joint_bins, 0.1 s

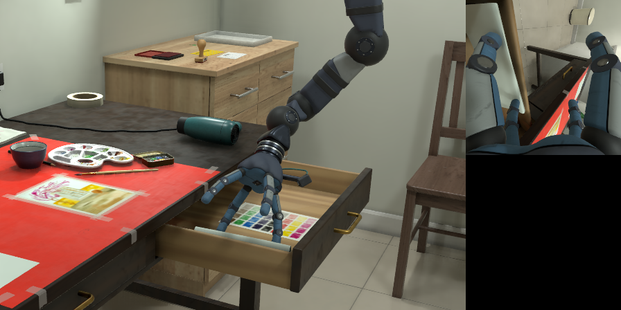R joints -10 -18 69 -57 -23 2, 73 273 750, 0 78 -62, 70 44 56, 150, tips 0 -85 147, 86 0 147, 0 86 147, -84 2 147. Torso joints 483. Base. Camera -422 1430 1290, 39 -87 -31, -91 -42 4

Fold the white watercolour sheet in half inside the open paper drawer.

131 127 128 127 127 126 255 128 128 128 128 128 128 128 128 128 126 127 127 128 128 128 128
